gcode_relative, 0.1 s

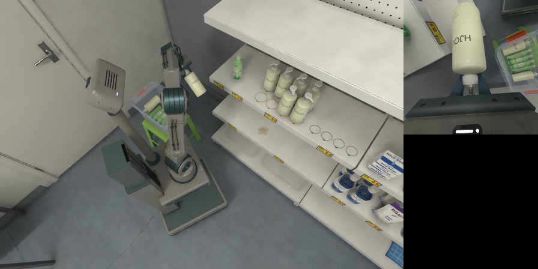R 322 432 976, 34 13 -93, -94 1 -34, 28. Base. Camera 83 -446 1890, 13 45 -88, 90 -43 -9

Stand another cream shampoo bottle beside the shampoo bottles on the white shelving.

G91 G1 X11.1 Y-11.8 Z4.5 A0.6 B-0.9 C-5.7 S0.8
